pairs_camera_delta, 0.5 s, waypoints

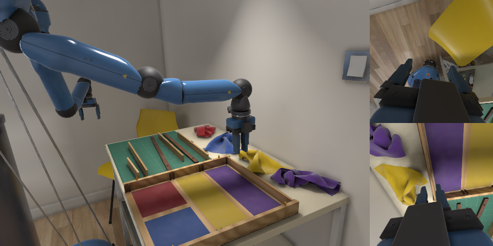R 207 96 930, 6 95 31, -91 18 -37, 24. L -603 -34 1601, 6 95 31, 100 -6 0, 94. Base. Camera 1286, -7 -95 -31

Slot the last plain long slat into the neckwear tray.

R: position x=-156 y=-19 z=+103 | L: position x=+0 y=-1 z=+0 | base forward=+0 left=+0 turn_left=+0.0
